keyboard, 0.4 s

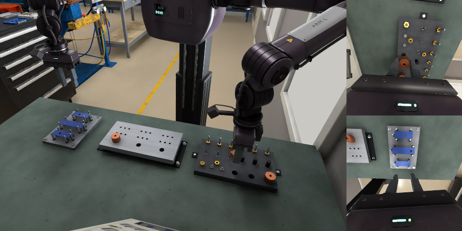R -388 388 696, 0 100 0, -99 0 16, 34. L 185 467 416, 0 100 0, 27 0 96, 29. Base. Camera 571, 0 61 79, 100 0 0

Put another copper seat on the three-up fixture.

L> a65 r1 w21 x29
